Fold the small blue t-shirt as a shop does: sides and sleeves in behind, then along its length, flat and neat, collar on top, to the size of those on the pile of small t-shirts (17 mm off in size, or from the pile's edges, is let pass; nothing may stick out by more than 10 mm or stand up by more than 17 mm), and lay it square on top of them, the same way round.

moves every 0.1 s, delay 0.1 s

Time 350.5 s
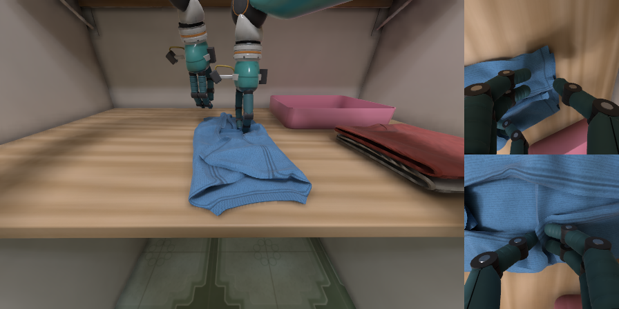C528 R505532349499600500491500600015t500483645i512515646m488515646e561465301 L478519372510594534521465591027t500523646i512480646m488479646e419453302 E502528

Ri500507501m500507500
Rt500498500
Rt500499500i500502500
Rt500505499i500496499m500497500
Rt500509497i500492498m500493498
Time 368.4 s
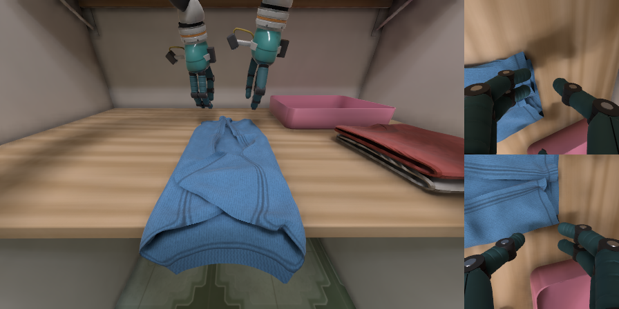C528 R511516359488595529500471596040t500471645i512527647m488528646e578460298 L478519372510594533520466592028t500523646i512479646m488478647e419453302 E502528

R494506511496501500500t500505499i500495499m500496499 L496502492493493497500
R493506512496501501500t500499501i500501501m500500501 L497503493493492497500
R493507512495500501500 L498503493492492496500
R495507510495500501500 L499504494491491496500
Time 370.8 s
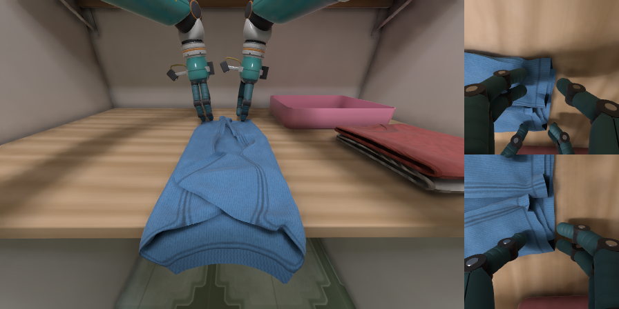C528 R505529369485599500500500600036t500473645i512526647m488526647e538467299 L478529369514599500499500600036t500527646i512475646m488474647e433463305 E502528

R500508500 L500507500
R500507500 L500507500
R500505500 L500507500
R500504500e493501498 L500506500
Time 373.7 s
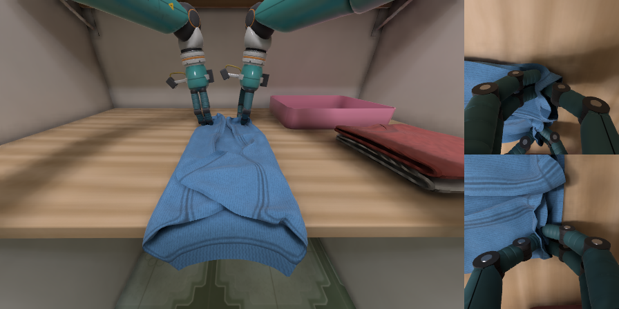C528 R505533366486599500500500600000t500493642i512509644m488509644e548470300 L477533366515599500499500600000t500507643i512491644m488490645e429465304 E502528

Rt500506498m500494498 Li500504499
hold
Ri500495498
hold
Ri500494498m500493498
hold
Rt500506497
R499499500t500507497 L500501500
R499496500 L500499500
R499494500 L500496499
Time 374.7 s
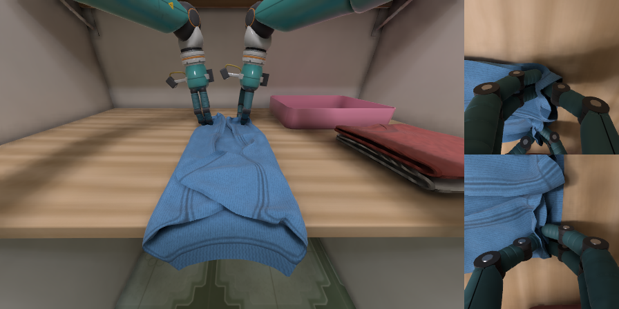C528 R505533366486599500500500600000t500493643i512508645m488508645e548470300 L477533366514599500499500600000t500507643i512492644m488490645e429464304 E502528

R499492498 L499493498t500493497m500506498
R499491496501500500500i500494498 L499491497501500500500
R501491496 L500490497i500504499
R501491497503500500500 L500490497503500500500m500506498
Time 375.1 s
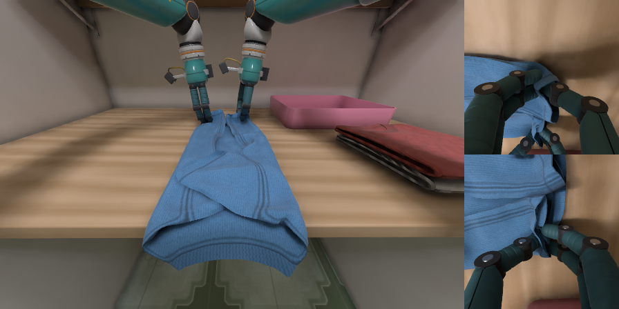C528 R505528365486599501500499600000t500493643i512508645m488508645e552468301 L477529365514599501499499600000t500506642i512492644m488491645e426462304 E502528

R500491496505501500500 L500491495505499500500
R500492495505501500500 L499492494505499500500t500493497
R501493494505501501500 L499493494505500500500
R501494495504500501500m500494498 L500494494504500500500
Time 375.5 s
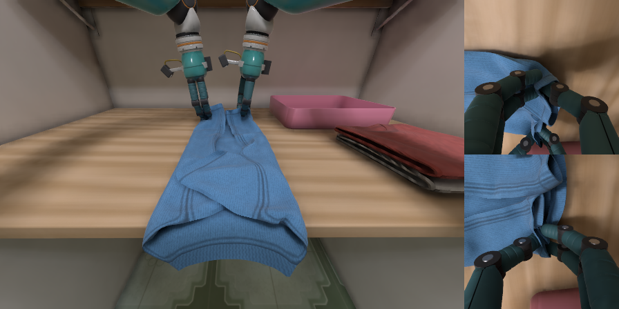C528 R505525363486599508501492600000t500493643i512507645m488508645e559466301 L477526363514599508498493600000t500506643i512493644m488491645e421459303 E502528

R501496496503500500500 L500494494503499500500m500507498
R500497497502500500500 L500497496502499500500i500505498
L500499499
Rt500508497 Lt500492497
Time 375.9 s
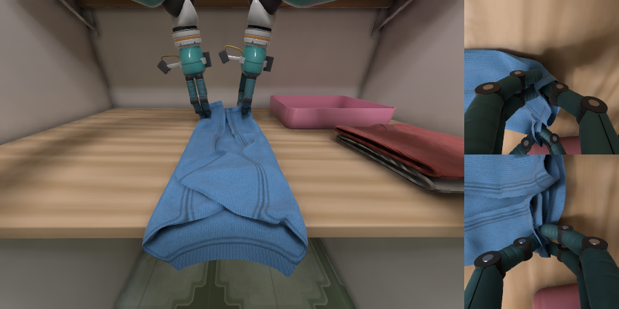C528 R505523362485598512501488599000t500493643i512507645m488508645e565465300 L477524361514598512497488599000t500506643i512493645m488491645e417457302 E502528

Rm500493497
hold
Lm500508497
Ri500493497 Lt500492496i500506498
hold
R500499499502501500500 L500498499502500500500
R500497497504501500500 L500496498504500500500
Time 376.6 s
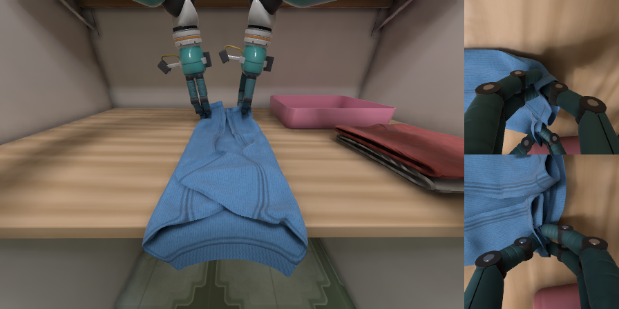C528 R505523362485598512502488599000t500493643i512507645m488508645e565465300 L477524361514598512497488599000t500505643i512493645m488491646e417457302 E502528

R500494496506501500500 L500494497506499500500
R499493497508501500500 L500493497507499500500
R500492496508501500500 L500492496508499500500
R501492496508501500500 L500492496508499500500
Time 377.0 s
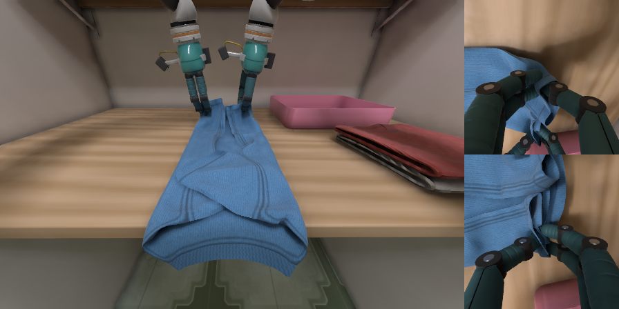C528 R505521361486597521503479598000t500493643i512507645m488508645e570464300 L477521360514597520496480598000t500505643i512493645m488491646e413454301 E502528

R501492496508501500500 L501492496508499500500
R501493496507501500500e511492497 L501492496508499500500e493489496
R501494496506501500500 L500493496507499500500
R500495497505501500500 L500494496505499500500
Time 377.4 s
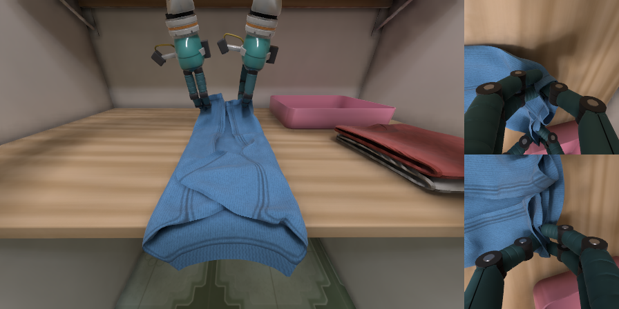C528 R505518359486594533505468595000t500494643i512507645m488508645e575461298 L478518359513594532495468595000t500505643i512493645m488491646e409450299 E502528

R500499498503500500500
L500499500501500500500
hold
R500500500
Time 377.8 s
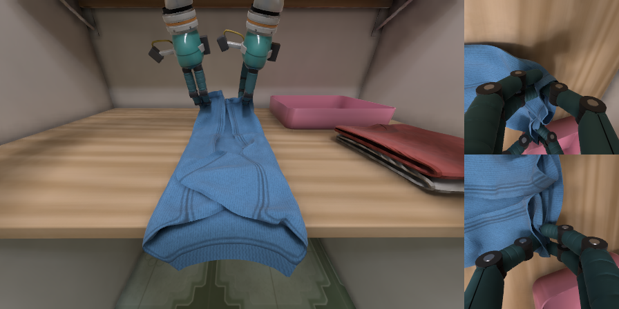C528 R505517358486592537505463593000t500494643i512507645m488508645e577460298 L478516358513592537494463593000t500505643i512493645m488491646e408449298 E502528

hold
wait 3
B494500500
B481498500
B466497500
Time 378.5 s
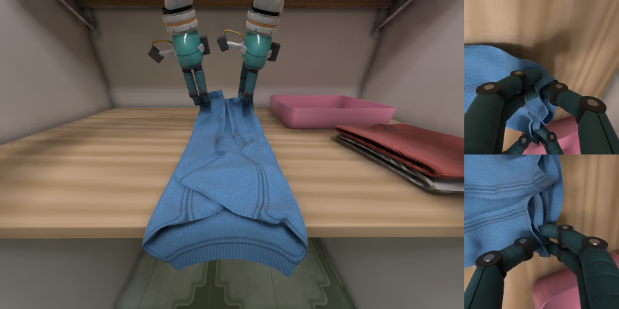C528 R505517358486592537505463593000t500494643i512507645m488508645e577460297 L478517358513592537494464593000t500505643i512493645m488491646e408449297 E502528

R500496496501500500500 B454496500
R500497497 L500497496 B447496500
B447496500
B454496500
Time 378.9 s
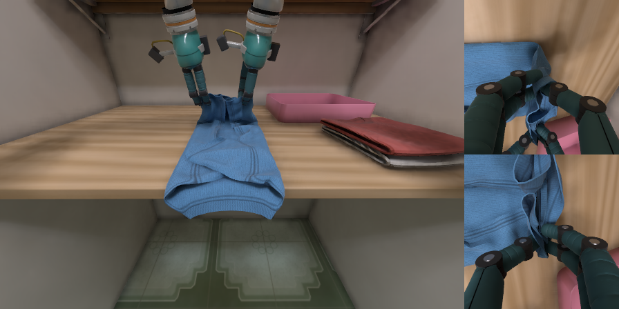C528 R507516355486592538505463593000t500494643i512507645m488508645e578460294 L479515355513592537495463593000t500505643i512493645m488491646e409448295 E502528

B466497500
B481499500
hold
hold
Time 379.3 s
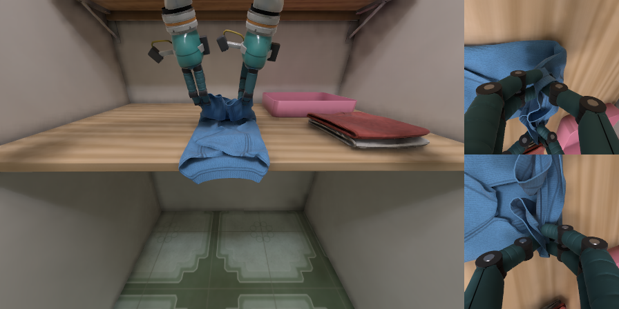C527 R510520363486591538505462593000t500494643i512507645m488508645e582464303 L483520362513592538494463593000t500505643i512493645m488491646e413453302 E502528

hold
hold
hold
hold
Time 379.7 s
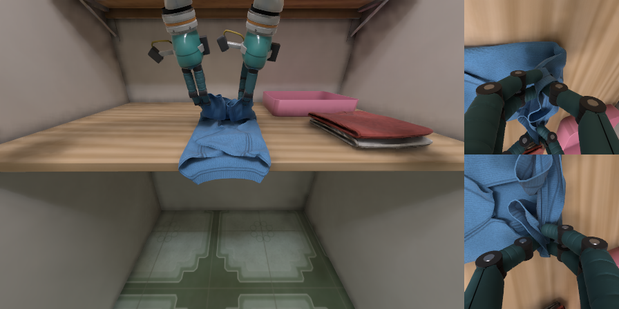C528 R508517362486592538505463593000t500494643i512507645m488508645e580461301 L480517361513592537494463593000t500505643i512493645m488491646e410449301 E502528

hold
hold
hold
hold
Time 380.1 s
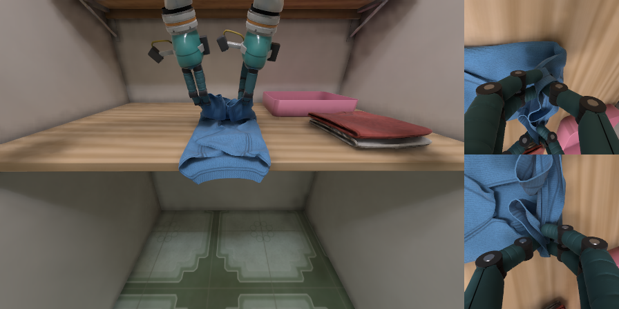C528 R508517362486592538505463593000t500494643i512507645m488508645e580461301 L480517361513592537494463593000t500505643i512493645m488491646e410450301 E502528

B491499500
B476498500
B461497500
B452496499
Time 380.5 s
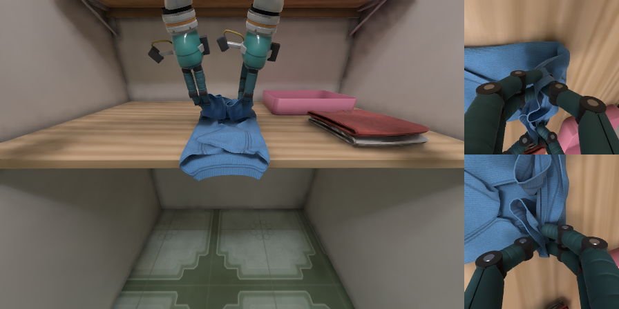C528 R511521361486592537505463593000t500494643i512507645m488508645e583464300 L483521361513592537494464593000t500505643i512493645m488491646e413452299 E502528

B450496499
B457497499
B472498500
B489499500
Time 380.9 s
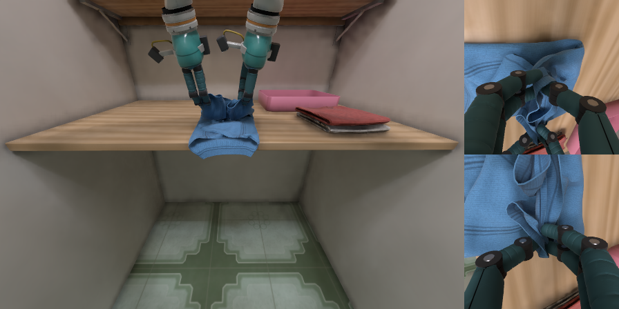C528 R509516357486591538505462593000t500494643i512507645m488508645e581460295 L482515356513592538494463593000t500505643i512493645m488491646e412448296 E502528

hold
hold
hold
hold
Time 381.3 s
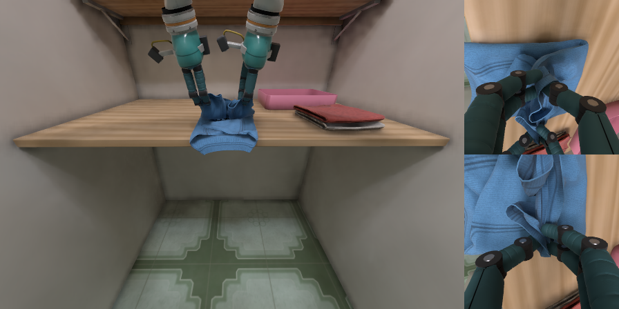C527 R508519363486592537505463593000t500494643i512507645m488508645e580462302 L480518362513592537493463593000t500505643i512493645m488491646e411450301 E502528

hold
hold
hold
hold
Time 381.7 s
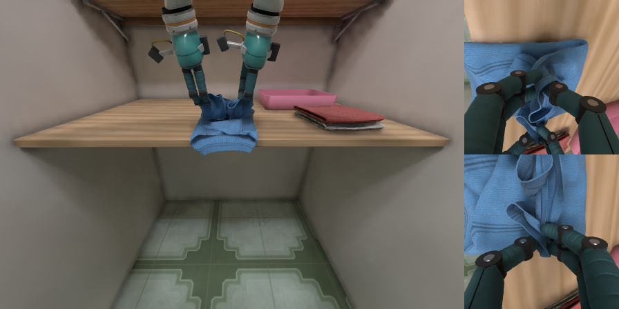C527 R508518362486592537504463593000t500494643i512507645m488508645e580462302 L480518361513592537493463593000t500505643i512493645m488491646e411451301 E502528

hold
R500501497502500500500 L500501497502500500500
R500502495504499500500 L500502495504501500500
R500502493505499500500 L500502493505501500500
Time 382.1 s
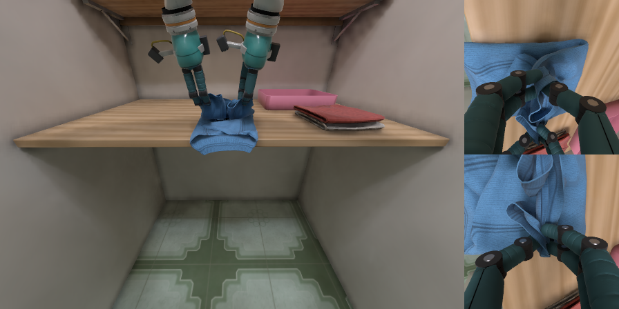C527 R508518362486591539504462592000t500494643i512507645m488508645e581462302 L480518361513591538493462592000t500505643i512493645m488491646e411450300 E502528

R500502493506499500500 L499503492505501501500
R500503492506499499500 L498504493506501501500
R500504490507499499500 L499504493507501500500
R500504490507499499500 L499504491508501500500
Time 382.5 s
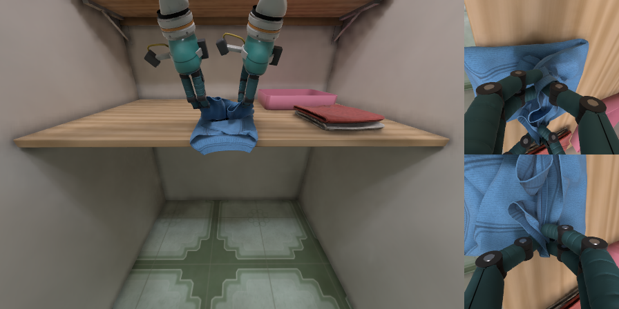C527 R508520358486587547502453588000t500494643i512507645m488508645e585463301 L480520358513588547496453588000t500505643i512493645m488491646e407451299 E502528

R499505489507498500500 L499504490508501501500t500491496
R499505490508498500500 L499505490508501501500
R499505490508499500500 L500507490508502501500
R500505490508499499500 L500507490508501500500m500508497
